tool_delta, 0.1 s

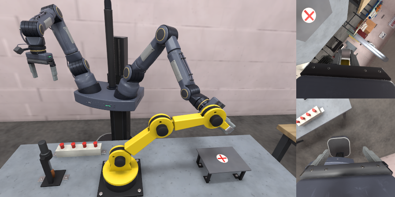R -515 284 759, 0 100 0, -97 0 23, 110. L 324 351 475, 51 28 -82, 56 -83 7, 24. Base. Camera 593, 2 45 89, 100 -5 0

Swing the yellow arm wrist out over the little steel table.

R500500500500500500500 L523478514492501513476 B500500500
